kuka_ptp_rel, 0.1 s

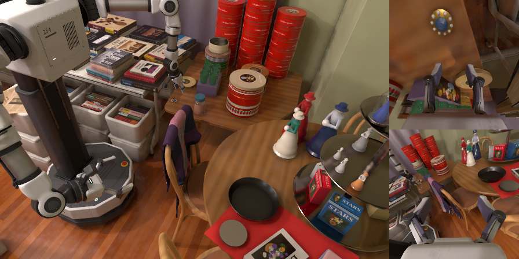R joints 110 39 76 66 -74 48, 627 -361 1007, 41 88 -24, 85 -47 -25, 96. L joints 97 34 101 33 27 -1, 430 510 730, 14 31 -94, -91 41 0, 52. Torso joints 730. Camera 1000 -760 1671, -25 69 -68, 93 37 4

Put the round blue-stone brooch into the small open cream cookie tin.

L: PTP_REL {A1 -0.18, A2 -0.71, A3 0.35, A4 -0.22, A5 0.29, A6 1.01}
